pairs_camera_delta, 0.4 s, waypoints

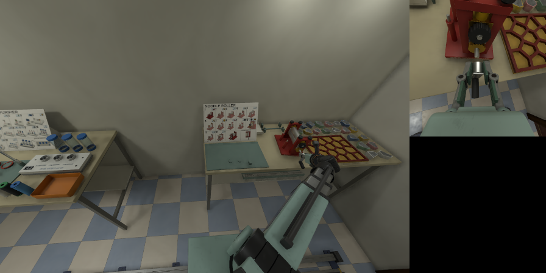R 646 122 890, 19 -6 98, 98 -4 -19, 23. Base. Camera 791, 0 -72 -69

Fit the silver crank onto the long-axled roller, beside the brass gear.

position x=+0 y=+2 z=+13 rotation rx=-0.1 ry=-0.1 rz=-0.1 grip=-13 | base forward=+0 left=+0 turn_left=+0.0
